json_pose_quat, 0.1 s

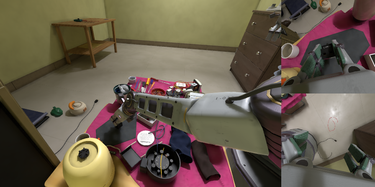R 465 -365 382, 0 0 -100, 0 -100 0, 112. L 592 667 76, 55 24 -80, 39 -92 -1, 32. Camera 128 787 567, 71 -40 -58, -48 -88 0
{"right": {"position": [0.465, -0.365, 0.382], "rotation": [0.001, 1.000, 0.000, -0.001], "gripper": 0.112}, "left": {"position": [0.592, 0.667, 0.076], "rotation": [0.065, -0.930, -0.186, -0.309], "gripper": 0.032}}

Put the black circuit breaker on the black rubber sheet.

{"right": {"rotation": [0.000, 1.000, 0.000, -0.001]}, "left": {"position": [0.591, 0.668, 0.069], "rotation": [0.065, -0.930, -0.187, -0.310], "gripper": 0.000}}
